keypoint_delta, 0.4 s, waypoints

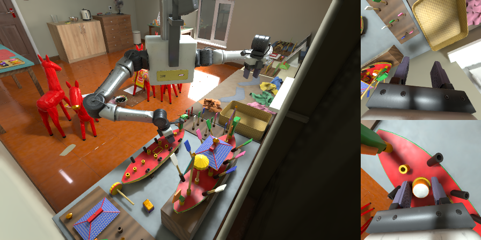R -31 715 737, 30 95 13, 40 -1 -91, 47. L 416 382 921, 0 100 0, 97 0 24, 50. Base. Camera 1552, 3 62 79, 100 -4 0

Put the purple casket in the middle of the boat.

R487468491504499499500499497 L500500500
